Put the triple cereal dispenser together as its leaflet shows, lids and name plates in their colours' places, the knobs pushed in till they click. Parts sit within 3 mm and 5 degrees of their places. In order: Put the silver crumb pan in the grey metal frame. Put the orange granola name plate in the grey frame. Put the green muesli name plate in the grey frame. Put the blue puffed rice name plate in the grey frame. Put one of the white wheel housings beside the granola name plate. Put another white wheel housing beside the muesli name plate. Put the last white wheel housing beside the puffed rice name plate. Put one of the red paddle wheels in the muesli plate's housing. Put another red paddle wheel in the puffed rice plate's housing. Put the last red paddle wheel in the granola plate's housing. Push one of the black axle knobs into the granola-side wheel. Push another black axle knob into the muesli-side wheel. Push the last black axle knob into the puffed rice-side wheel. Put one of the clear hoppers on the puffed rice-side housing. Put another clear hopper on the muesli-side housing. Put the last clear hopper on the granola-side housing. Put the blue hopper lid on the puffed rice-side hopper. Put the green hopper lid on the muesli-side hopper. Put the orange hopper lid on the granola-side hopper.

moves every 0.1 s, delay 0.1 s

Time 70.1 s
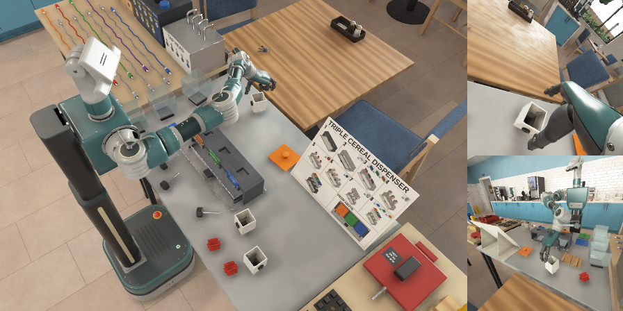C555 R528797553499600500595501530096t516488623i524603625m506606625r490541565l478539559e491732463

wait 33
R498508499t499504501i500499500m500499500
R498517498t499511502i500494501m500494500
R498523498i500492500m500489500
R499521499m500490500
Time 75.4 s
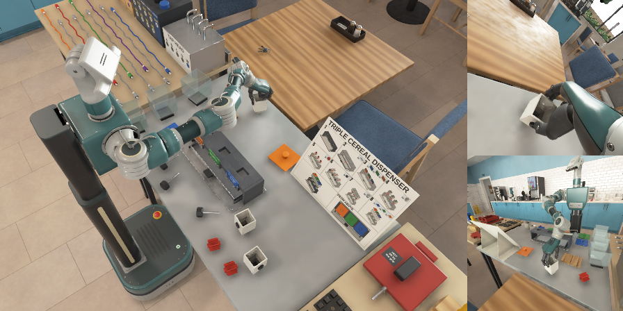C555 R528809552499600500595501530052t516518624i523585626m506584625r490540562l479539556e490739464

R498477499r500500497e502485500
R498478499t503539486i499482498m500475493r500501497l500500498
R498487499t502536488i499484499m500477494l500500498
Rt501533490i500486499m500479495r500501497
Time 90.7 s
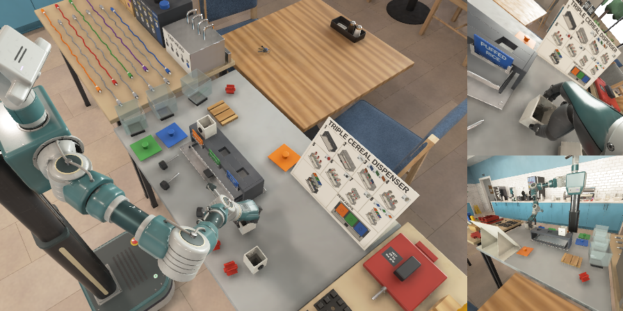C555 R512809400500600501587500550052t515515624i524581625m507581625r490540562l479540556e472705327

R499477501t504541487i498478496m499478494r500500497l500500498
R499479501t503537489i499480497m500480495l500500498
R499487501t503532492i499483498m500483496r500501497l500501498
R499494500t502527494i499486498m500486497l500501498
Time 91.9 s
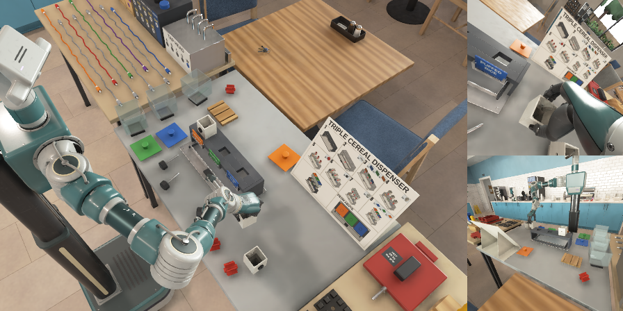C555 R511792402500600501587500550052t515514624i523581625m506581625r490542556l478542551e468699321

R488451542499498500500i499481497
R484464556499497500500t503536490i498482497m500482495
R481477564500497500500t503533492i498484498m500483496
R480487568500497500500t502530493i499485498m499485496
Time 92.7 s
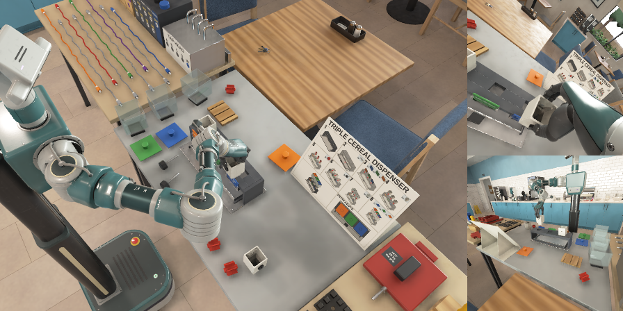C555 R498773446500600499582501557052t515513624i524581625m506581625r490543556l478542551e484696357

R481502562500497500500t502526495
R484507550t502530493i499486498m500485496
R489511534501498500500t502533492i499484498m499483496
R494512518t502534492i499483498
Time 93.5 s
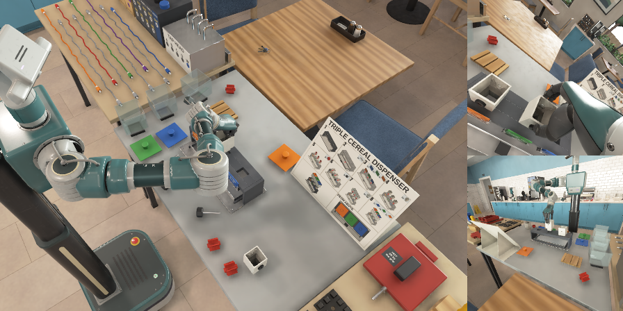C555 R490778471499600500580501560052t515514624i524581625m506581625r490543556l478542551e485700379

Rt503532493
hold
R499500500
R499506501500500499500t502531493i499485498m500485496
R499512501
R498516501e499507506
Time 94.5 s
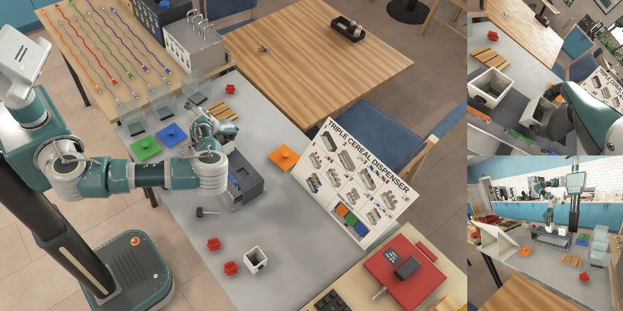C555 R491786472500600500580500560052t515513624i524581625m507581625r490543556l478542551e484705381

R499508500
hold
hold
Rt502523496i499489499m499489498
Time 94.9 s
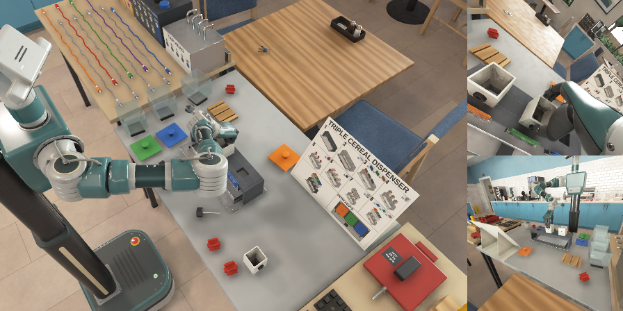C555 R491789472500600500580500560052t515513624i524581626m507581625r490543556l478542551e484706381

Rt501508500i500496500m500496500
Rt500499500i500501500m500501500
Rt500499500i500501500m500501500
R498501500t500499500i500502500m500502500
Rt500499500i500503500m500502500
Rt500494500i500506500m500505500r500499501l500499501
Rt500488500i500510500m500510500r500500503
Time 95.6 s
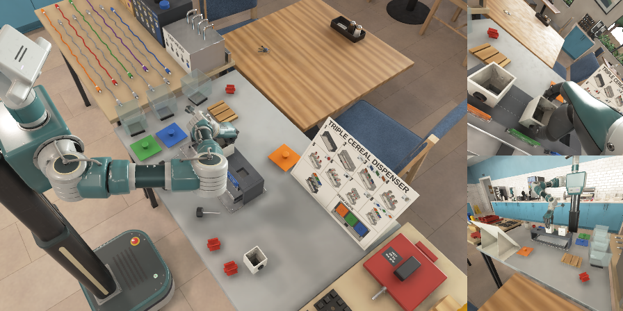C555 R491789472500600500580500560058t515510625i524584626m507583626r490543556l478542551e484706381

Rt500488499i500507500m500508500r500498506l501498505
Rt500496500m500504500r500499503l501499504
R499498500t500501500i499500500r500497504l501498504
R499492500t500503500r500498504l500500504
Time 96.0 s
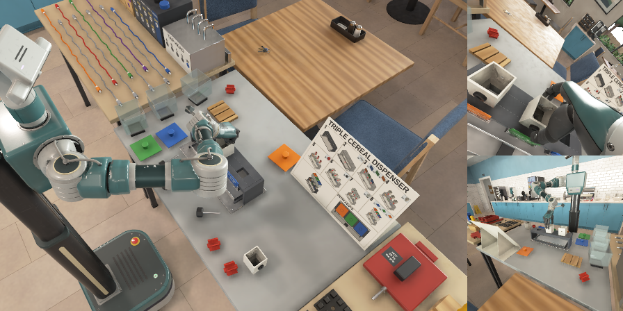C555 R491789472500600500580500560077t515500624i524592626m507592626r490541561l479539555e484706381

R499485501
R498477501l500500502e501486500
R498473500r500501501
R499475500r500501501l501500501
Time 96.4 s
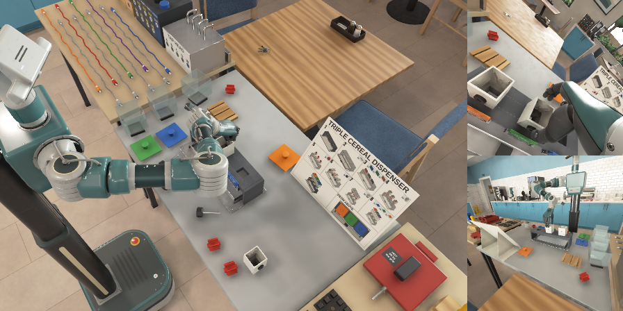C555 R491783472500600500580500560074t515502624i523592626m507591626r490539565l478539559e485701380

R499482500
R499490501r500500501
hold
hold
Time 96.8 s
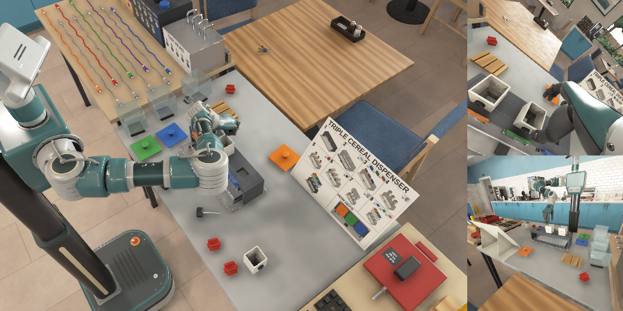C555 R491777472500600500580500560074t515502624i523592626m507591626r490540566l479539560e485699379

B500500499
B500497491
B501493475
B501487456
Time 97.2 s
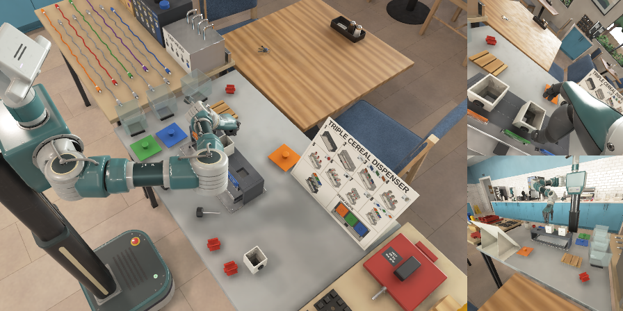C555 R493777468500600500581500558074t515502624i523592626m507591626r490540566l479539560e485699375

B502483441
B501479432
B502478428
B501479431
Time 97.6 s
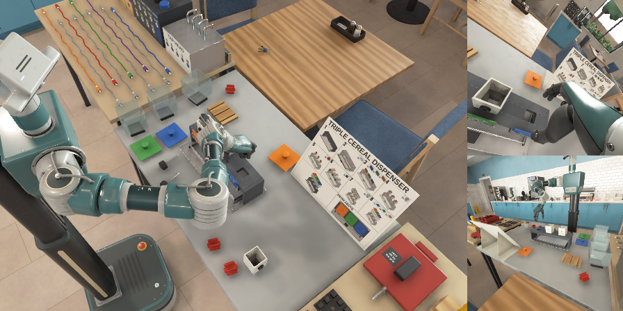C555 R509777438500600500590500543074t515502624i523592626m507591626r490540566l479539560e484699348

B501483439
B501487453
B501492470
hold
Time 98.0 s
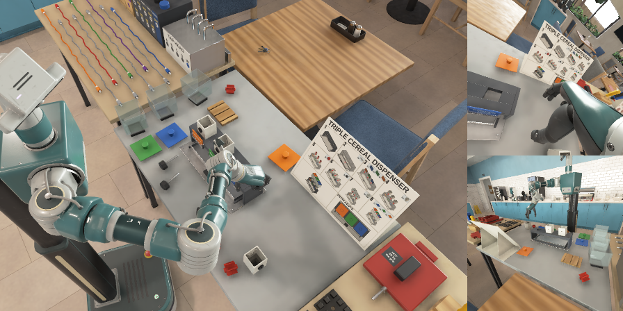C555 R517777412500600500596500529074t515502624i523592626m507591626r490540566l479539560e480699327

hold
hold
hold
hold
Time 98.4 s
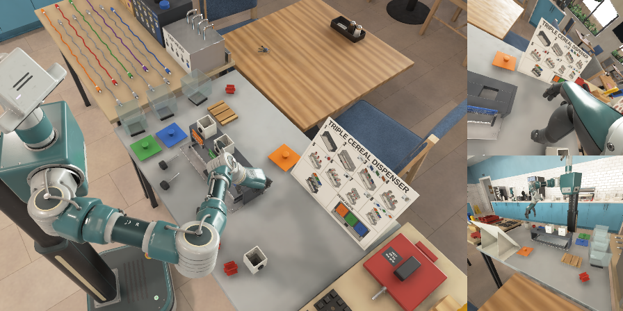C555 R516777413500600500596500529074t515502624i523592626m507591626r490540566l479539560e480699327

R499501496500497500500t500499500i500501500m499501500
R499502494500492500500t500497500i500503500m499503500
R499504489500487500500
R499506484500482500500
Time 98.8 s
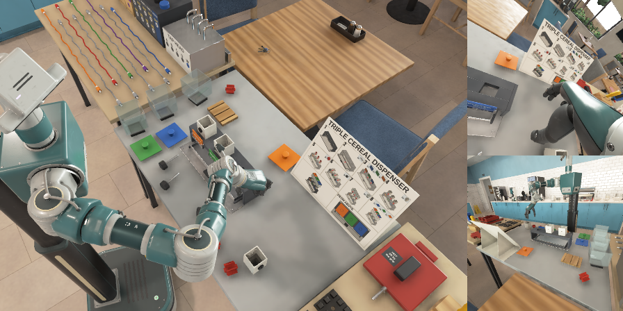C555 R517778410500600500592500538079t515500624i523594626m506594626r490540566l479539560e479699323

R499508479500477500500
R500510475500472500500e489490472
R500511473500470500500
R500511473500469500500
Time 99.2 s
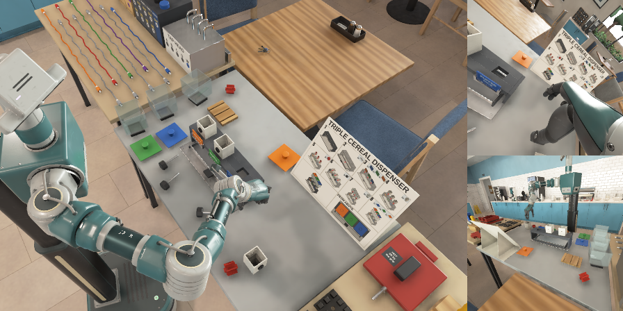C555 R517781402500600499576500565080t515499624i523594626m506594626r490540566l479539560e476698315

R499509477501473501500
R500507481501478500500
R501506484500481499500e495506490
R500507483499480499500e489526481
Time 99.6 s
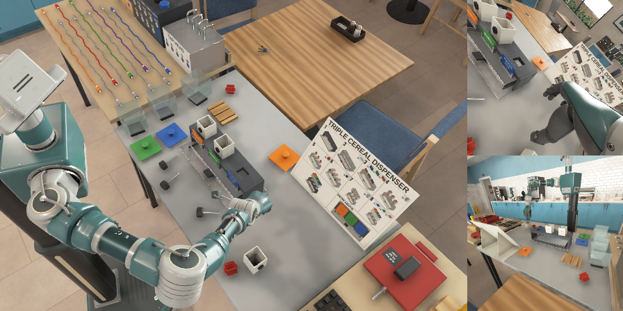C555 R518785392500600500547500588080t515499624i523594626m506594626r490540566l479539560e473692310

R498508480499478500500e487540480
R498509478500476501500e486543483
R499509476500472500500
R500510474500469500500
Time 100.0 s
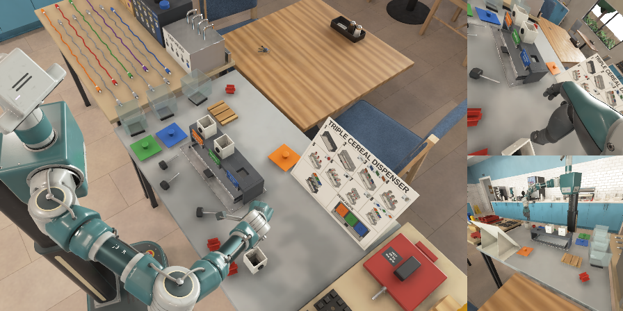C555 R518789383499600500516500599080t515499624i523594626m506594626r490540566l479539560e468707303

R500510473500468500500
R500511473500468500500
R500512473500469500500
R501511474500471500500e508510517
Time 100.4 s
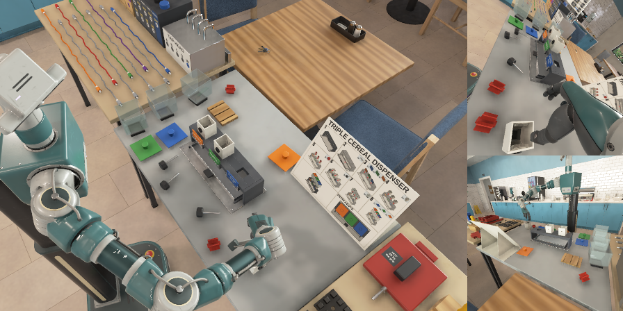C555 R519792374499600500478500598080t515499624i523594626m506594626r490540566l479539560e468713304

R500510478500475500500e510506518
R500509482500479499500e508506516
R500507488499485499500
R499505492499490500500
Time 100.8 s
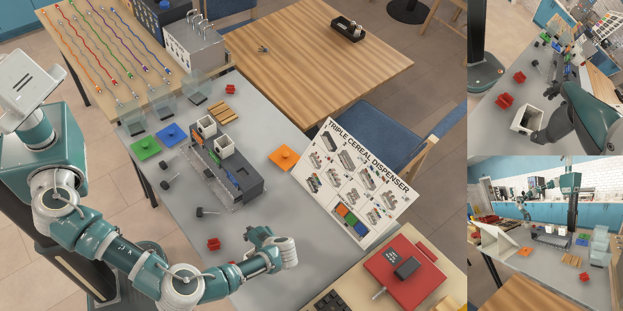C555 R520797365500600501446499584080t515499624i523594626m506594626r490540566l479539560e471716311

R499504496499494500500
R499504498
R499502499
hold
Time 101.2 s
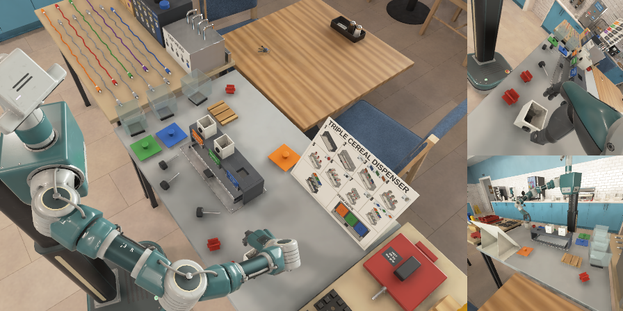C555 R520799363500600500442500581080t515499624i523594626m506594626r490540566l479539560e471717312

hold
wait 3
R498499502
hold
hold
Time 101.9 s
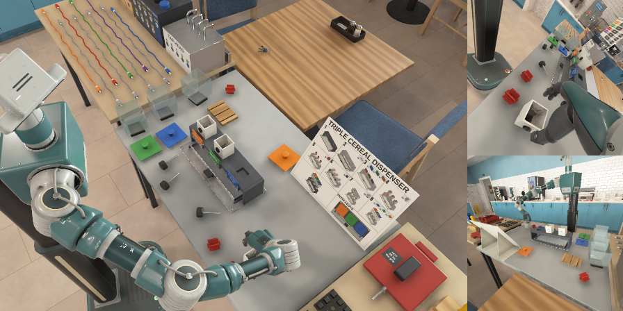C555 R520799363500600500442500581080t515499624i523594626m506594626r490540566l479539560e471717312

hold
R498506501500499500500e500509502
R498513501501499500500e501513505
R497519501501499500500
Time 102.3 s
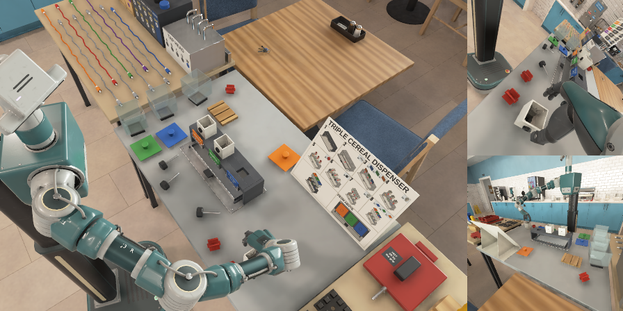C555 R519802363499600500441499581080t515499624i523594626m506594626r490540566l479539560e471720313

R498517501
R498517501
R498513501
R499508500
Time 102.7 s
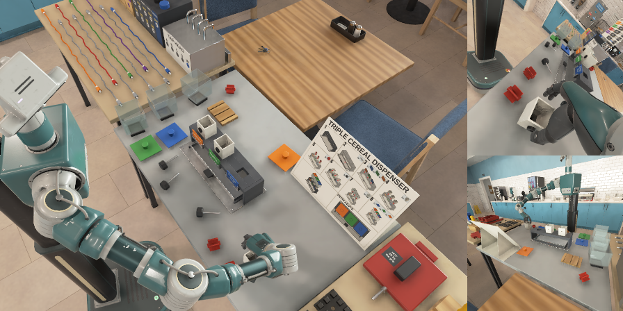C555 R519808364499600501441499581080t515499624i523594626m506594626r490540566l479539560e471724315

hold
hold
Rt500504500i500499500m500498500
Rt500509500i500493500m500492500
R498499501t500513500i500489500m500489500
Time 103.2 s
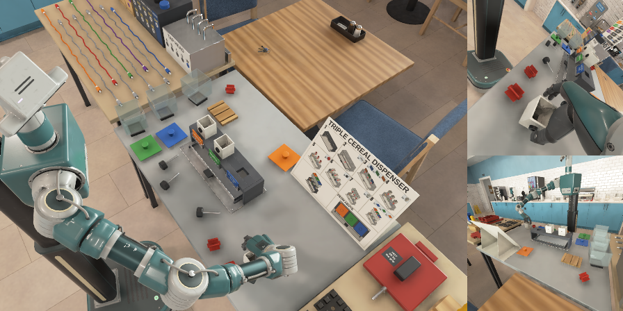C555 R519809363500600501441499581077t515501624i523594626m506593626r490540566l479539560e471724316

Rt500512500i500490500m500488500
Rt500510500i500490500m500489500
Rt500503500i500496500m500495500
R499497501t500499500i500501499m500499499
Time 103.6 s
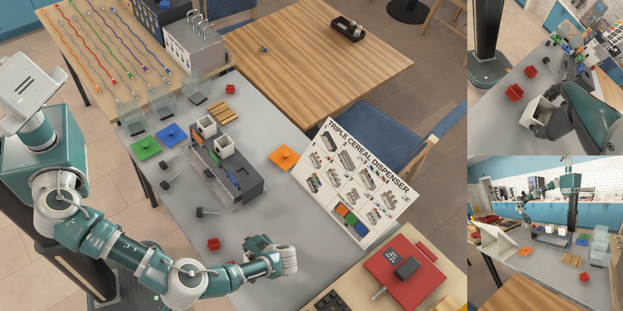C555 R519809364500600501441499581055t515512624i523582626m506581626r490540566l479539560e471724316

R499490501t501517498i500495499m500493498r500500498l500500499
R499481501t502533493i499486498m500485496r500500497l500500497
R499477500t503543487i499479497m500479494
R498479500t503541488r500500497l501500497
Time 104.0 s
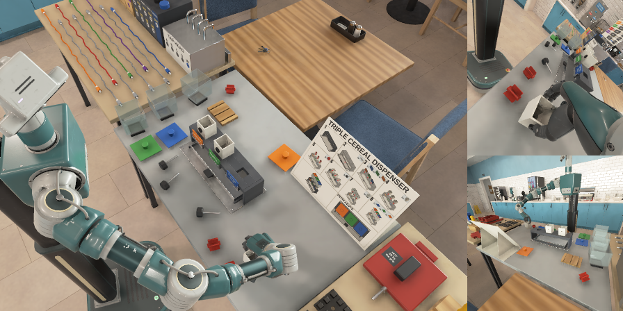C555 R520806364500600501441499581053t516514624i524582625m506581625r490540564l479539559e471722314

R498486501t503542487i498477496m500476493r500500497
Rm499476493l501501498
Rt503539488i498479496m499478494r500500497l500500498
Rt503534491i499483497m499482495l500500498
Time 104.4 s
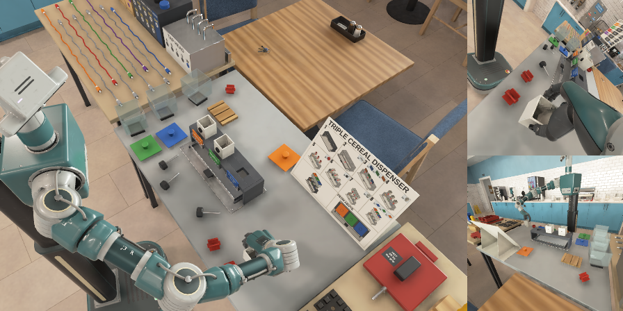C555 R519800363500600501441499581052t515514625i524580625m506580625r490540561l479540555e471720312

Rt502529493i499486498m500485496r500501497l500500498
R498495504500501500500t501524496i499488499m500487498l500501498
R498487509500504500500t501522496i499489499m500488498r500501498l500501498e500492497
R497480520500510499500t501521497i499490499m500489498r500501498e500488493
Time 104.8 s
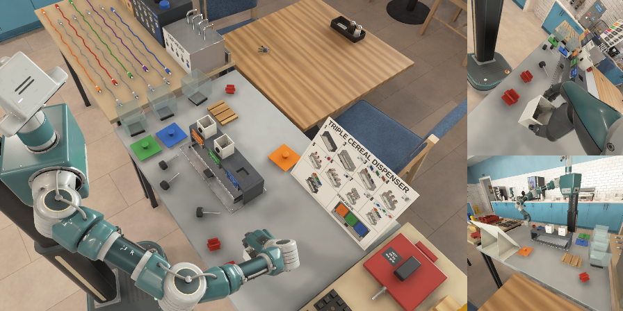C555 R519799364499600501442499581052t515513624i524581625m506581626r490541558l479540552e471720312

R495477532500517499500l500501499e499487491
R493477544500523500500t502527494i499487498m499486496r499502499e498489492
R492476554500529500500t503536491i498483497m499482495e501487496
R492476560500532499500t503540489i498480497m499480494e504485501
